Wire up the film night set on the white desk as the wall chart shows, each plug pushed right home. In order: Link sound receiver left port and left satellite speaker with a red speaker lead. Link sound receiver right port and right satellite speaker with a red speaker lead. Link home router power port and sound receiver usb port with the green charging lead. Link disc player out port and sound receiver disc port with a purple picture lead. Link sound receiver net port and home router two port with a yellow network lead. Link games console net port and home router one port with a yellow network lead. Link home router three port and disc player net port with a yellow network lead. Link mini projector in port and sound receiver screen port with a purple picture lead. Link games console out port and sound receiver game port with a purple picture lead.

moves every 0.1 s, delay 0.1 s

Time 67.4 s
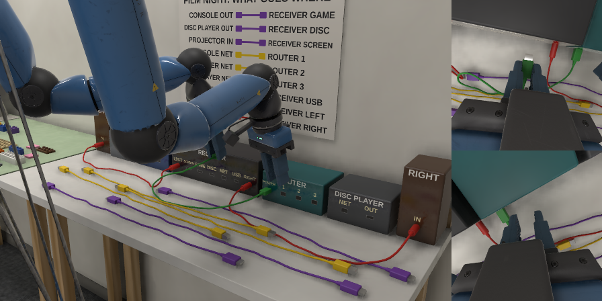C517 R531591482523596517554502416025e470544410 L496584504521594527580500439016e407539468

R505502491502507496500 L511538498
R501502497 L506535500
L506527503
L506519506
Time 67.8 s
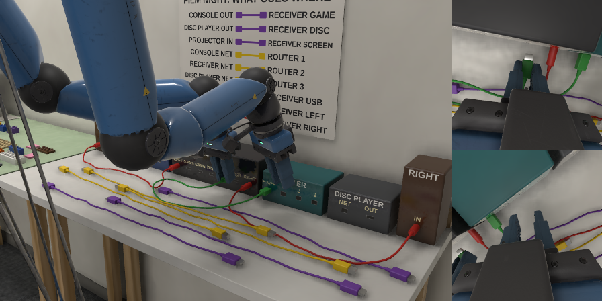C517 R533591479529594517546502411025e467545405 L501599504521594527580500439016e411537468

L504510504
L501504501
hold
hold
hold
